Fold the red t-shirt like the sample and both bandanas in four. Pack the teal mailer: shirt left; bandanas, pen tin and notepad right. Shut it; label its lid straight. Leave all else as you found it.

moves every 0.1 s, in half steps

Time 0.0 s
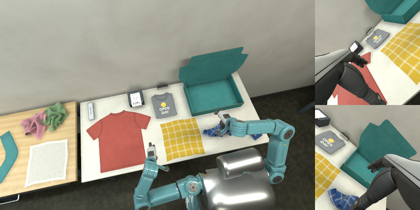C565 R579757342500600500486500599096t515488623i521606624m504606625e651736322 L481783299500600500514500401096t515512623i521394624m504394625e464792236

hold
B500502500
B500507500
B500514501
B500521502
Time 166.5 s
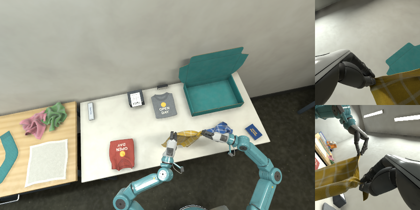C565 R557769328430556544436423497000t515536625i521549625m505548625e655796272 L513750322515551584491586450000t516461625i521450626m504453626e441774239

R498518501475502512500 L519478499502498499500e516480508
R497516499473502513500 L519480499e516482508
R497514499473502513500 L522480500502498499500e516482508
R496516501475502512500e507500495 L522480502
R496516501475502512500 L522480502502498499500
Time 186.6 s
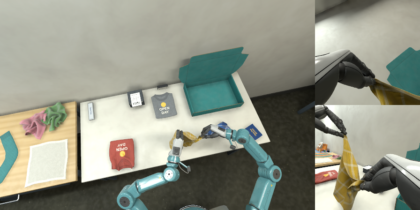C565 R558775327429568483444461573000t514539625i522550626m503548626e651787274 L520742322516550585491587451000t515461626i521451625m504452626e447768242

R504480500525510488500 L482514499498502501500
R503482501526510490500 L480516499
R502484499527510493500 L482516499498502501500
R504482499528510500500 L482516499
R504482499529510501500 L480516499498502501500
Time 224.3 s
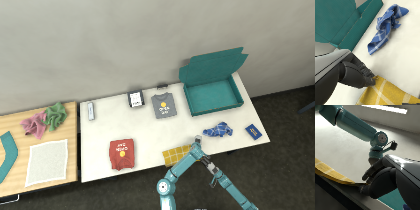C565 R559831301435531569479405523014t515532624i521561625m504561625e645865217 L556829327500600500476500403000t514462626i521450625m505451626e499800254

hold
R500502500t500503500i500498500m500497500
R500504500t500505500i500496500m500495500
R500504500t500505500m500495500
R500502500t500505500i500496500m500495500
R502502499t500505500i500496500m500495500
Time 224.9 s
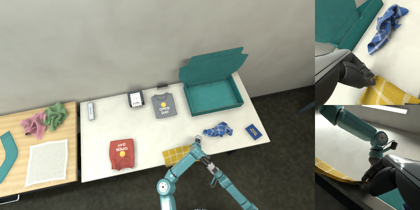C565 R559832301435531569479405523004t515537624i521557625m504556625e645865217 L556829327500600500476500403000t514462626i521450625m505451626e499800254

R502504499i500496500m500495500
Rt500505500i500495500m500495500
R500504500t500506500i500495500m500494500
Rt500507499i500494499m500494499
Rt500503499i500493499
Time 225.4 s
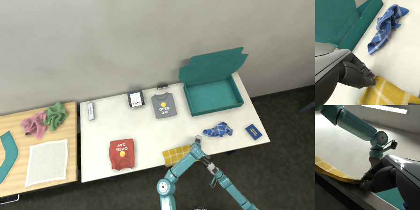C565 R560833301435531569479405523000t515538626i521553626m504552627e645866216 L556829327500600500476500403000t514462626i521450625m505451626e499800254

R500500500t500509497i500495498
Rt501513496i499492497m501494497
Rt501516495i499493497m501494497
Rt501517495
hold
hold
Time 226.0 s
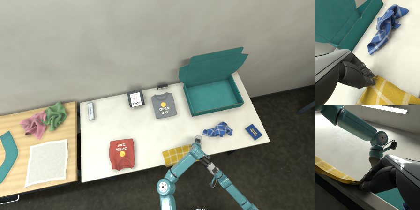C565 R560833301435531569479405523000t515537626i521550625m504551627e645866216 L556829327500600500476500403000t514462626i521450625m505451626e499800254

R500486500500500496500 L498488501500500496500
R498470501502500488500 L494474500502500488500
R493452503501500482500 L489460500504500483500
R489440504501500476500 L486452502504500479500
R486432503500500472500 L484444502504500477500
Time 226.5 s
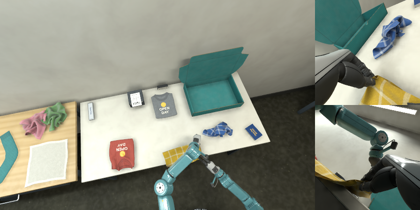C565 R558824301439538569467408522000t515537626i521550625m504550626e649862227 L554821327511599502477505403000t514462626i521450625m505451626e495799254

R483430505499500470500 L480442504503500475500
R477432507499502470500 L474440506505500474500
R474434510501502470500 L471440509505500474500
R471434509501502470500 L470440510505500474500
R470434510498502468500 L468440511505500474500e473488492
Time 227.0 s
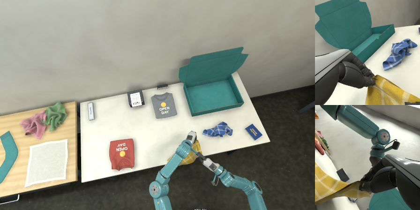C565 R553806304453553570444420522000t515537626i521550625m504549626e645846254 L548805329534594506479514403000t514462626i521450625m505451626e488798252

R470434510499502470500 L468442511505500474500
R470434510500502472500 L468440511504500477500
R470434510498502473500e451406561 L470440512504500479500
R468432511498502475500e451404550 L470440512504500479500
R468434511499502477500e449408540 L468440513503500481500
